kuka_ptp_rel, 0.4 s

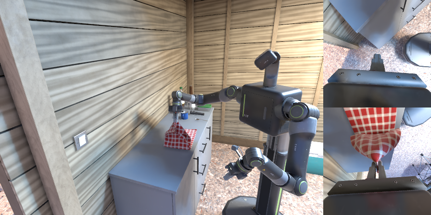R joints 19 66 103 85 -92 153, 497 -417 244, 26 34 -90, -74 67 4, 7. L joints 20 18 116 50 -108 -65, 497 175 160, 25 -49 -83, -96 1 -29, 0. Torso joints 802. Camera 1047 769 830, -33 -88 -34, -93 37 -6

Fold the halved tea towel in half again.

R: PTP_REL {A1 -22.23, A2 22.10, A3 -3.85, A4 24.53, A5 21.89, A6 -17.77}
R: GRIP(7.3)
L: PTP_REL {A1 0.04, A2 0.09, A3 -0.22, A4 0.08, A5 0.13, A6 -0.08}
